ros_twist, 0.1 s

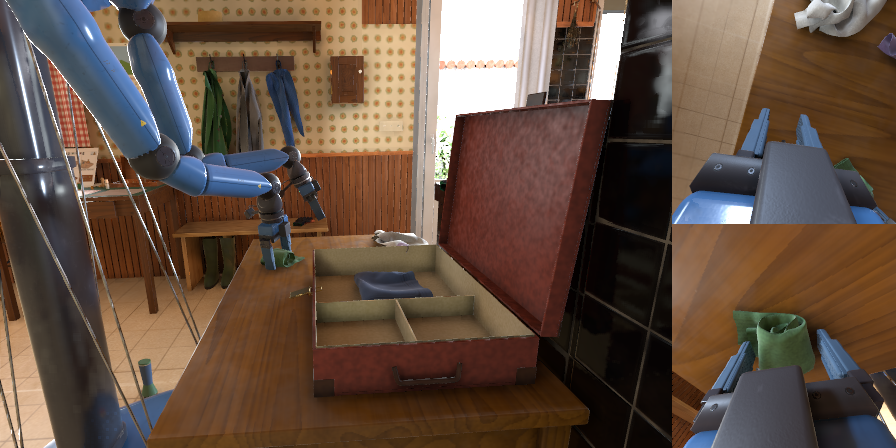R 400 177 24, 7 16 -98, -41 -90 -17, 90. L 527 391 103, 42 5 -91, 12 -99 0, 41. Base. Camera 518 -887 388, 5 97 -24, 100 -6 -2

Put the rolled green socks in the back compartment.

right_twist: {linear: {x: 0.000, y: 0.000, z: 0.000}, angular: {x: 0.00, y: 0.00, z: 0.00}}
right_gripper: {position: 0.050}
left_twist: {linear: {x: 0.000, y: 0.000, z: 0.000}, angular: {x: 0.00, y: 0.00, z: 0.00}}
left_gripper: {position: 0.041}
cmd_vel: {linear: {x: 0.000, y: 0.000}, angular: {z: 0.00}}
